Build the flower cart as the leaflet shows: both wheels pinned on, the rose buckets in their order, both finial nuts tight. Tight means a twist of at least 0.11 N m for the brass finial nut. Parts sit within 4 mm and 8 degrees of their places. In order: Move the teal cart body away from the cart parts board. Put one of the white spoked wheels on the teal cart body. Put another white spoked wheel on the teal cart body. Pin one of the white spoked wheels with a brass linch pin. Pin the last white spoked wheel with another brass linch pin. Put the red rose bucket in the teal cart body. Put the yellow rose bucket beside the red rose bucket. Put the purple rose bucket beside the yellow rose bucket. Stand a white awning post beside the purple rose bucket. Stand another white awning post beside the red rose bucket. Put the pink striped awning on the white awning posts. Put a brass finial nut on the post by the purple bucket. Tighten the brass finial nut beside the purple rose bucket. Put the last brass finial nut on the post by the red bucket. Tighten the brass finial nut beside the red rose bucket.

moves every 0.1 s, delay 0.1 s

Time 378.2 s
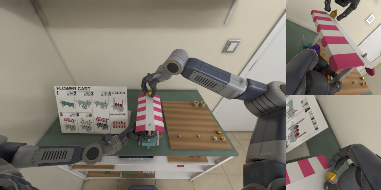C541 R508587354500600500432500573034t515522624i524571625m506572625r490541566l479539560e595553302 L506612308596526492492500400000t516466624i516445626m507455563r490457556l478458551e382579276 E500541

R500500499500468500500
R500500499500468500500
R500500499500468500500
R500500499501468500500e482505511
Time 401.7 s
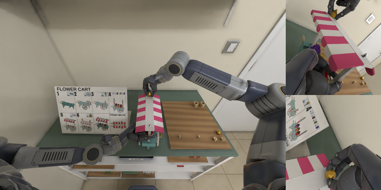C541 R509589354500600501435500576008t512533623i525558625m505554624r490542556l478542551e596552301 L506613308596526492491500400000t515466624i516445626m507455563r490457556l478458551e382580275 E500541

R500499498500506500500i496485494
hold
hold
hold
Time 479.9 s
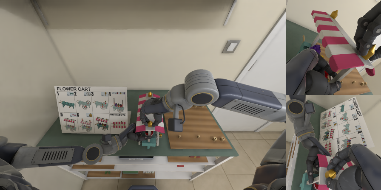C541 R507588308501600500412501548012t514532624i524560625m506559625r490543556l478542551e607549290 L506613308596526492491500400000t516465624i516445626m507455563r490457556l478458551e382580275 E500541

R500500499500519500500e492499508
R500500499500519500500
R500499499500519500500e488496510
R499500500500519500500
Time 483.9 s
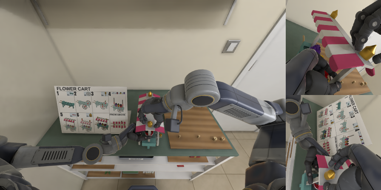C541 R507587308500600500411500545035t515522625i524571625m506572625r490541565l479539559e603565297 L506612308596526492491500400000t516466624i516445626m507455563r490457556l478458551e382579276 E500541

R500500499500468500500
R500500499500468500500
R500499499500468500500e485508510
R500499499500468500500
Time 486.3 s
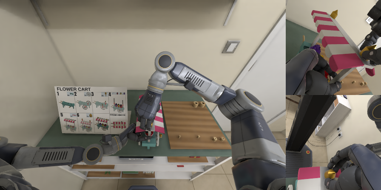C541 R506588308500600500448500415018t515531625i524564625m506563625r490541565l479539559e583564310 L506613308596526492491500400000t515466624i516445625m507455563r490457556l478458551e382580275 E500541

Ri500495500m500495500 Lt501482494i503516494
Ri500495500m500500499
Rt501507498i499499499m500499499
Rt501513497i499499499m500498499r500500498l500500498
Rm500496499r500500497l501500497
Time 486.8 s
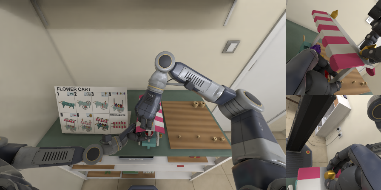C541 R506588308500600500448500415015t515530625i524560626m506560625r490541566l479539559e583564310 L506613308596526492491500400000t516465624i518445626m507455563r490457556l478458551e382580275 E500541

Rt500509498
R500499499500503500500i499496499r500500497l501501498
R500499499500508500500r500500497l500500498
R500499499500513500500l500500498
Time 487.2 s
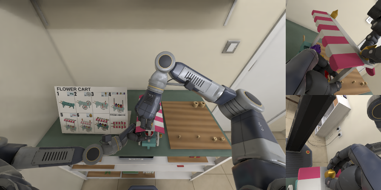C541 R506588308501600500446500416013t515532625i524561625m507560625r490541562l479540556e584564309 L506613308596526492491500400000t516465624i518445626m507455563r490457556l478458551e382580275 E500541

R501500498500517500500r500500497l500500498
R500500499501519500500e517499491
R500499499501519500500t502509498m499496498r500501497l500501498
R500499499500519501500
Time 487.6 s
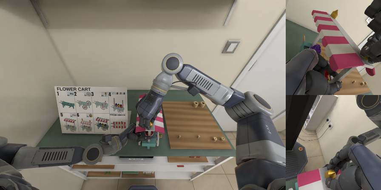C541 R506588308501600500428501431013t514532625i523561625m507560625r490541559l479540554e590564306 L506613308596526492492500400000t516465624i518445626m507455563r490457556l478458551e382580275 E500541

R500500499500518501500
R500500499500518500500i500497499r500501499l500501499e515495490
R500499499500519500500
R500499499500519500500
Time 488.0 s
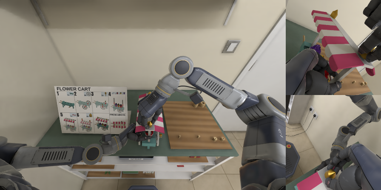C541 R506588308500600500413500451013t515532625i523561625m506560625r490541557l479541552e596563302 L506613308596526492491500400000t516465624i518445626m507455563r490457556l478458551e382580275 E500541

R500500499500518500500
R500500499501518500500
R500500499501519500500e513491489 Lt502483494i501517493
R500500499500519501500
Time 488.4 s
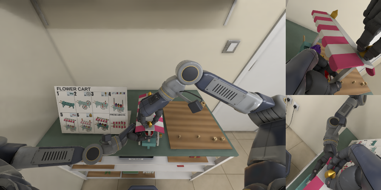C541 R506588308501600500402501481012t515532625i524561625m506559625r490542557l478542552e601561298 L506613308596526492492500400000t516465624i518445626m507455563r490457556l478458551e382580275 E500541

R500500499500518501500
R500500499500518500500
R500500499500519500500e507483491
R500500499500519500500t502509497r499501499
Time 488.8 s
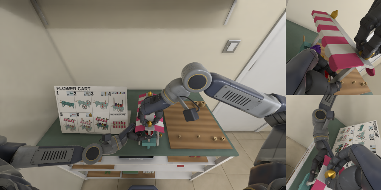C541 R506587308500600500400500510012t515532625i524561625m506559625r490542557l478542552e605556293 L506612308596526492492500400000t516465624i517445626m507455563r490457556l478458551e382579275 E500541

R500500499501518500500t502510497i499496499l500500499
R500500499501518500500t502509498i499497499e500494499
R500500500500519500500t502510498i499496499
R500500500500519500500t502511497m500496499e497494502
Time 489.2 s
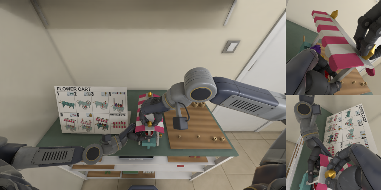C541 R506588308501600500407501537012t515532624i524561625m506559625r490543556l478542551e607550291 L506613308596526492492500400000t516465624i517445626m507455563r490457556l478458551e382580275 E500541

R500499499500519500500t502512496i499495498m500496498e494500506
R500499499500519500500e492501509
R499500500500518500500e490501511
R499500499501518500500
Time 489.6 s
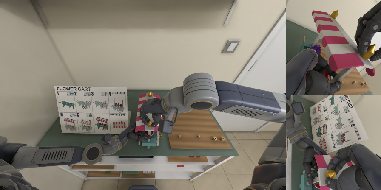C541 R506588308501600500422501562012t514533624i524560625m506559624r490543556l478542551e605548293 L506613308596526492492500400000t516465624i517445626m507455563r490457556l478458551e382580275 E500541

R500499499501519500500e487494511
R500499499500519500500e484499514
R500500499500519500500
R500500500500519500500
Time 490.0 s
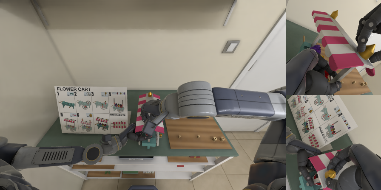C541 R506588308500600500440500580012t514533624i524560625m506559624r490543556l478542551e599547298 L506613308596526492492500400000t516465624i517445626m507455563r490457556l478458551e382580275 E500541

R500499500500519499500e480490512
R500499499500519499500e477498516
R500499500500518500500
R500499500500515500500
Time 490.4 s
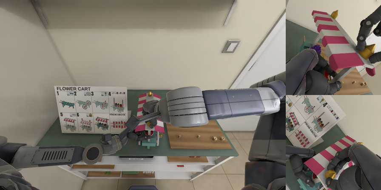C541 R506588308500600500465500594012t514533624i524560625m506559624r490543556l478542551e591543303 L506612308596526492492500400000t516465624i517445626m507455563r490457556l478458551e382579275 E500541

R501499499501511499500
hold
R501500499500502500500
hold
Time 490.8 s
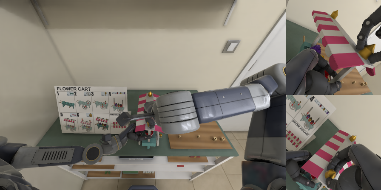C541 R506588308500600501484499599012t514532624i524560625m506559624r490543556l478542551e586539305 L506612308596526492492500400000t516465624i517445626m507455563r490457556l478458551e382580275 E500541

hold
R500499499t503509498i499497499m500497499
Rt501503500i500499500m500499500
Rt500499500i500501500m500501500
Rt500498500i500502500m500502500
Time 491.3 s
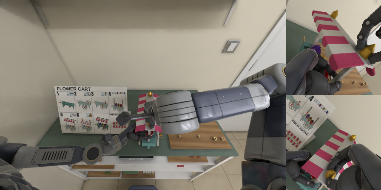C541 R506588308500600500485500599013t514532625i524561625m506559625r490543556l478542551e585539305 L506613308596526492492500400000t516465624i517445626m507455563r490457556l478458551e382580275 E500541

Rt500497500i500504500m500504500
Rt500497500i500505500m500505500
Rt501491499i500508500m500509500r500498504l501499504
Ri500507500m500508500r500499504l500499503
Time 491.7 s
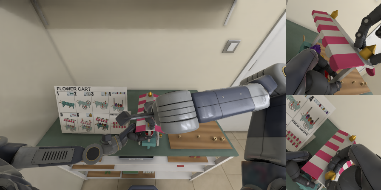C541 R506588308500600500485500599020t514528625i524564625m506563624r490543556l478542551e585539305 L506613308596526492491500400000t516465624i517445626m507455563r490457556l478458551e382580275 E500541

Rt501495500m500506501r500498507l501498506
Rl500500503
Rt500501500r500500503l500500503
R501499499r500500502l500500502
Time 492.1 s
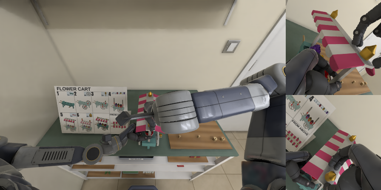C541 R506588308500600500485500599035t515521624i524571625m506571625r490540563l478540557e585539305 L506613308596526492491500400000t516465624i517445626m507455563r490457556l478458551e382580275 E500541

R501498499500499500500r500500502
R500498499500493500500
R500499499500486500500r500500502l501500501
R501500499500478500500i500501500
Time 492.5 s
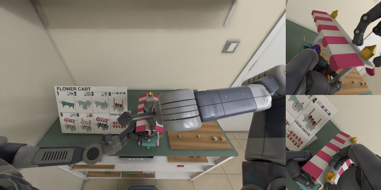C541 R506587308500600500477500597034t515522624i524571625m506571625r490540565l478540558e587540304 L506613308596526492491500400000t516465624i517445626m507455563r490457556l478458551e382580275 E500541

R501500499500471500500l500499501e529527488
R501499499500468500500
R501499499500468500500
R500500499500468500500
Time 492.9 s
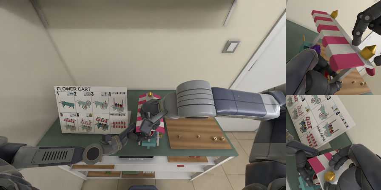C541 R506587308501600500438500579034t515522624i524572625m506571625r490540566l478539560e597551300 L506613308596526492491500400000t516465624i517445626m507455563r490457556l478458551e382580275 E500541

R500500499500468500500
R501500499500469500500e505526495
R500499499500468500500
R500499499500468500500
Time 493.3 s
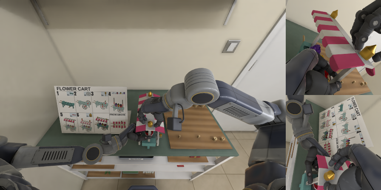C541 R506587308501600500409501541034t515522624i524572625m506571625r490540566l478539560e602564297 L506612308596526492491500400000t516465624i517445626m507455563r490457556l478458551e382579276 E500541

R500500499500468500500e492517505
R500500499500468500500
R500500499500468500500
R500500499500468500500
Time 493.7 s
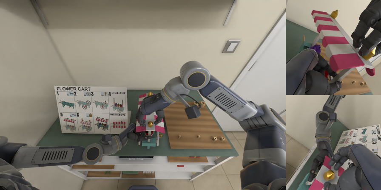C541 R506587308500600500400500493034t515522624i524572625m506571625r490540566l478539560e599572299 L506612308596526492491500400000t516465624i517445626m507455563r490457556l478458551e382580276 E500541

R500500499500468500500e482502512
R500500499500469500500 Lt503483494
R500499499501469500500
R501500499501468500500e480490513
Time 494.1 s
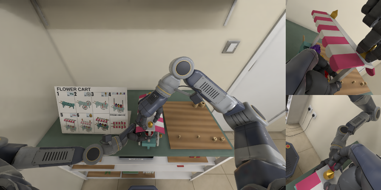C541 R506588308500600500415500447034t515522624i524572625m506571625r490540566l478539560e590575304 L506613308596526492491500400000t516465624i517445626m507455563r490457556l478458551e382580275 E500541

R501500499500469499500e486476511
R501499499500475499500e490474508
R500499499500482500500e493481505
R500501499500491500500e498487502
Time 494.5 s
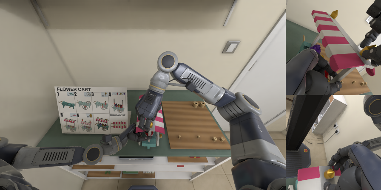C541 R507588308501600500444500417034t515522624i524572625m506571625r490540566l478539560e584568309 L506613308596526492491500400000t516465624i517445626m507455563r490457556l478458551e382581275 E500541

hold
R501500499e503495499
hold
hold
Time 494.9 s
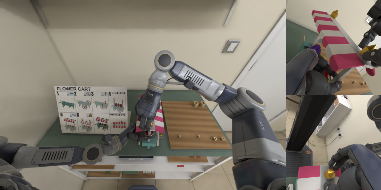C541 R507588308501600500448500414034t515522624i524572625m506571625r490540566l478539560e583563309 L506613308596526492491500400000t517465624i517445626m507455563r490457556l478458551e382580275 E500541

hold
R500500498t500504500i500496500m500495500
hold
R500500498m501495500
Rt500503501i500496501m501495500
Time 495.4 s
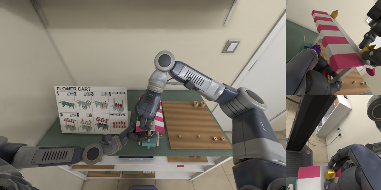C541 R507588308501600500448500414027t515525624i524569625m506567625r490540566l478539560e584562309 L506613308596526492491500400000t516465624i517445626m507455563r490457556l478458551e382580275 E500541

Rt500503501m500495500
Rt500504500i500495500m500495500
Rt500506500i500493500m500494500
Rt500506500i500493500m500495500
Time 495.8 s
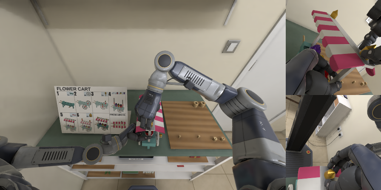C541 R506588308501600500448500414018t515529625i524564626m506561626r490540566l478539560e584562309 L506613308596526492491500400000t516465624i517445626m507455563r490457556l478458551e382580275 E500541

Rt500503500i500494500m500494500
Rt500504499i499498499m500498499
Rt501509497i499496498m500497498r500500498l501500499
Rt501514496i499495498m499496497r500500497l501500497
Rt501513496i499494498m499495497
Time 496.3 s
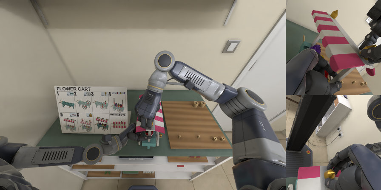C541 R506588308501600500448500414013t515531625i524561626m507558626r490540565l479539559e584562309 L506613308596526492491500400000t516465624i517445626m507455563r490457556l478458551e382580275 E500541

R501500499500504500500t501513496i498493498m499494497r500500497l501500497
R501500499500508500500i498492498m500494498r500500497l501501497
R501499499500513500500
R500500499500517501500r500500497l500500498
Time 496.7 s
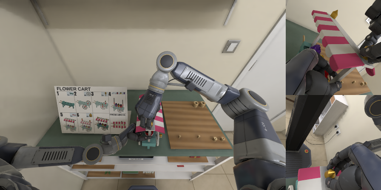C541 R507588308501600500441500419012t515532624i524560626m506558625r490540562l479539555e585563309 L506613308596526492491500400000t516465624i517445626m507455563r490457556l478458551e382580275 E500541

R500500499501519501500l500500498e516499491
R500500499501519500500r500501497l500500498
R501500499500518500500
R501500499500518500500
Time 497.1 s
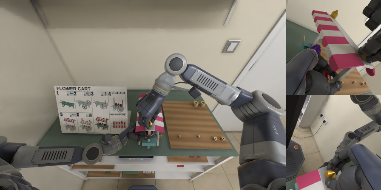C541 R506588308501600500421501439012t514532624i524560626m506557625r490541559l479540553e592562305 L506612308596526492491500400000t516465624i517445626m507455563r490457556l478458551e382579275 E500541

R500500499500519500500m500495498r500501498l500501499e515495490
R500500499500519500500
R501500499500518500500
R501500499501518500500
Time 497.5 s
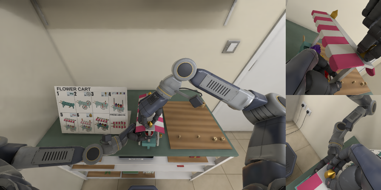C541 R506588308501600500407501464012t514532624i524560626m506557625r490542557l479541551e598561300 L506613308596526492491500400000t516465624i517445626m507455563r490457556l478458551e382580275 E500541

R500500499501519500500r500501499l500501499e513491489
R500500499500519501500
R500500499500518501500
R501499499500518500500e509487490
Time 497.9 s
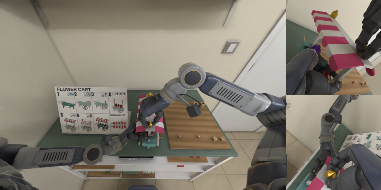C541 R506589308500600500400500492012t514532624i524560626m506557625r490542556l478542551e604559296 L506613308596526492491500400000t516465624i517445626m507455563r490457556l478458551e382581275 E500541

R500499499501519500500
R500500499501519500500
R500500499500518500500
R500500499500518500500e502489495
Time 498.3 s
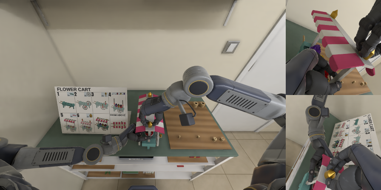C541 R507589308500600500401500517012t514532624i524560626m506557625r490543556l478542550e607553291 L506613308596526492491500400000t516465624i517445626m507455563r490457556l478458551e382581275 E500541

R500499499500519500500e500495498
R501499499500519500500e498500502
R500500499500518500500e497500504
R500500499500518500500e494500506
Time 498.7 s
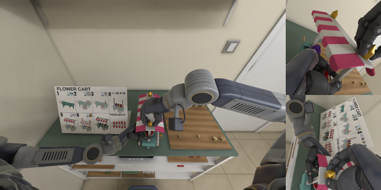C541 R507588308500600500412500547012t514532624i524560626m506557625r490543556l478542550e607549290 L506613308596526492491500400000t516465624i517445626m507455563r490457556l478458551e382580275 E500541

R500500499500519500500e492500508
R500500499501519500500
R500500499501519500500e489496510
R501499499500519500500e486498512
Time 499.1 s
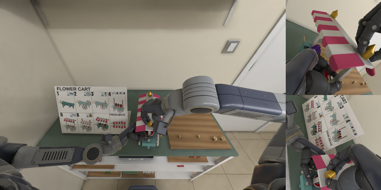C541 R507588308500600501429500570012t514532624i524560626m506557625r490543556l478542550e605547293 L506613308596526492491500400000t516465624i517445626m507455563r490457556l478458551e382580275 E500541

R500499499500519500500e485495512
R500500499500518499500e482497515
R500499499500518500500
R500500499500519500500
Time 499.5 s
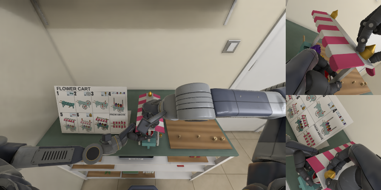C541 R507588308500600500451500587012t514532624i524560626m506557625r490543556l478542550e598546299 L506612308596526492491500400000t516465624i517445626m507455563r490457556l478458551e382580275 E500541

R500500499500519499500t503513496
R500499499500518500500e479491511
R500500499500515500500
R501500499500511500500
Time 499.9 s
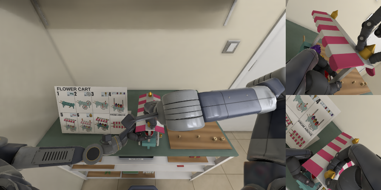C541 R507588308500600500475500597012t514532624i524560626m506557625r490543556l478542550e590541303 L506613308596526492492500400000t517465624i517445626m507455563r490457556l478458551e382580275 E500541

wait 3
Rt502507499i499496499m500498499
Rt499500500i500499500m500499500
Rt500499500i500502500m500502500
Rt500498500i500503500m500503500
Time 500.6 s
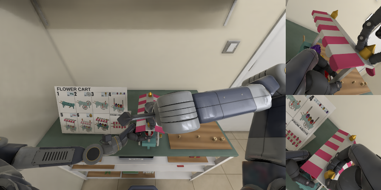C541 R507588308500600500484500599013t514530625i524560626m506557626r490543556l478542550e586539304 L506613308596526492491500400000t517465624i517445626m507455563r490457556l478458551e382580275 E500541

Rt500497500i500504500m500505500
Rt501493500i500509500m500511500r500499502l500499501
Rt501490499i500510499m500512500r500497503l500499503
Rt501494500r500498506l501498506
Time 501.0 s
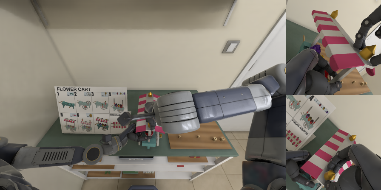C541 R507589308500600500484500599026t515525625i524567626m506566625r490542557l478541551e586539304 L506613308596526492491500400000t517465624i517445626m507455563r490457556l478458551e382580275 E500541

Rt500499500r500499504
Ri500501500r500500503l500500502
R500499499r500500502l500500502
R500498499r500500502l500499502
R500498498500497500500r500500502l501499503
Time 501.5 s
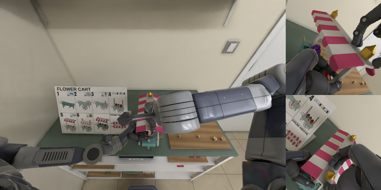C541 R507588308500600500484500599035t515522625i524572625m506572625r490540562l478540556e586539304 L506613308596526492491500400000t517465624i517445626m507455563r490457556l478458551e382580275 E500541

R500499498500490500500r500500502l500500502
R501500499500482500500r500500502
R501499500500474500500
R501499499500470500500
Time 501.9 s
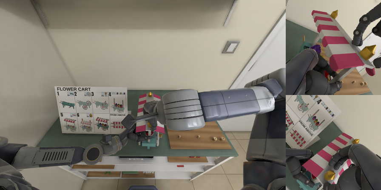C541 R507588308501600500469500595035t515522625i524572625m506572625r490540565l479539559e591543303 L506613308596526492491500400000t517465624i517445626m507455563r490457556l478458551e382580275 E500541

R501500499500469500500
R500500499500468501500e520532487
R500499499500468501500
R501499499500468500500
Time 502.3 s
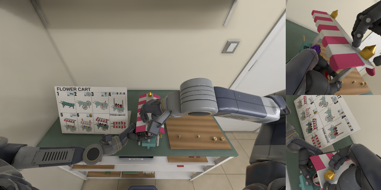C541 R507588308501600500429501571035t515522625i524572625m506572625r490540566l478539559e601557298 L506613308596526492491500400000t517465624i517445626m507455563r490457556l478458551e382580275 E500541

R500500499500468500500
R500500499500468500500
R500500499501468500500
R500500499501468500500e491514506
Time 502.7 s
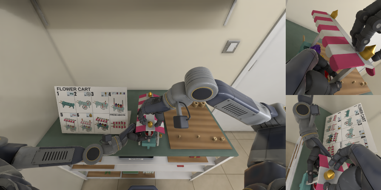C541 R507588308500600500404500529035t515522625i524572625m506572625r490540566l478539559e602569297 L506613308596526492491500400000t517465624i517445626m507455563r490457556l478458551e382580275 E500541

R500500498500468500500
R501500498500468500500
R500499499500468500500
R500499499500468499500
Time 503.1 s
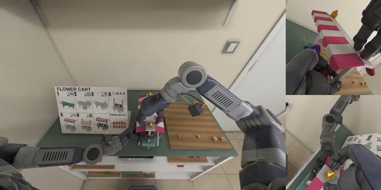C541 R507588308500600500402500481035t515522625i524572625m506572625r490540566l478539559e597575300 L506613308596526492491500400000t517465624i517445626m507455563r490457556l478458551e382580275 E500541

R500500499500468499500e479497514
R500500500500469500500
R500500499500469500500e480489513
R500500499500472500500e485480511
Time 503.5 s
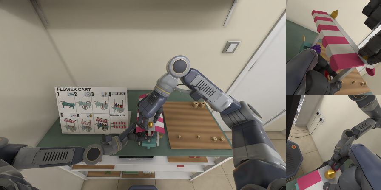C541 R507588308500600500423500437035t515522625i524572625m506572625r490540566l478539559e587575306 L506613308596526492491500400000t517465624i517445626m507455563r490457556l478458551e382581275 E500541

R500499499501478500500e491478507
R500500499501487500500e495483504
R501501499500495500500e500487501
hold
